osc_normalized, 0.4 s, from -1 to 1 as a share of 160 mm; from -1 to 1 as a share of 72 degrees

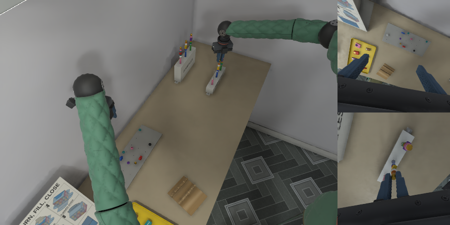R 595 -937 184, 0 0 -100, -85 -53 0, 11. L 888 -150 421, 0 0 -100, 0 -100 0, 110. Base. Camera 501 206 1123, 22 -56 -80, -94 -33 -2

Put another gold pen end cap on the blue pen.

[-0.010, 0.017, -0.037, 0.000, 0.000, 0.000, 0.84, 0.000, 0.000, 0.000, 0.000, 0.000, 0.000, -1.00, 0.000, 0.000, 0.000]
